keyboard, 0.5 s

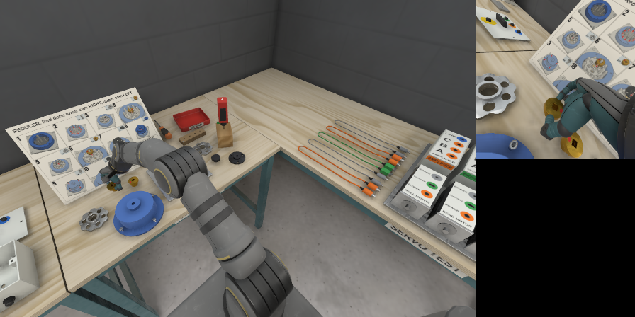R -461 624 467, -12 97 -21, -86 1 51, 20, tips 14 17 91, 14 61 91, 5 38 53. Base. Camera 669, 0 71 70, 100 0 0

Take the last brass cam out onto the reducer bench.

> a5 f21 s3 q1 x15
